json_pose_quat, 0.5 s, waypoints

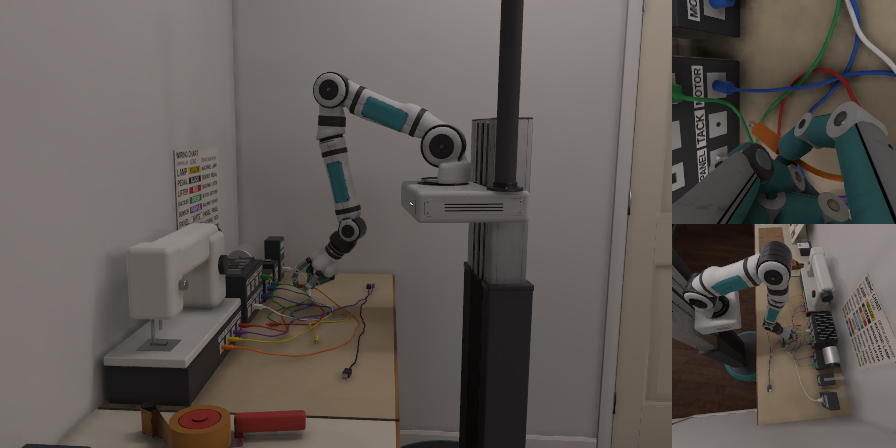R 458 -142 82, 58 -27 -77, -32 79 -52, 23, tips 0 25 113, 8 -4 133, -16 -19 81, -5 8 132, -27 -9 147. Base. Camera 384 1657 561, -1 -99 -15, -100 1 0
{"arm": {"position": [0.458, -0.142, 0.082], "rotation": [0.261, -0.241, 0.909, -0.220], "gripper": 0.023, "thumb": [0.000, 0.025, 0.113], "index": [0.008, -0.004, 0.133], "middle": [-0.016, -0.019, 0.081], "ring": [-0.005, 0.008, 0.132], "little": [-0.027, -0.009, 0.147]}, "base": [0.000, 0.000, 0.000]}

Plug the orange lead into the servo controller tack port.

{"arm": {"position": [0.529, -0.123, 0.055], "rotation": [0.286, -0.367, 0.867, -0.178], "gripper": 0.019, "thumb": [0.000, 0.028, 0.107], "index": [0.002, 0.001, 0.127], "middle": [-0.012, -0.017, 0.093], "ring": [0.000, 0.003, 0.127]}}
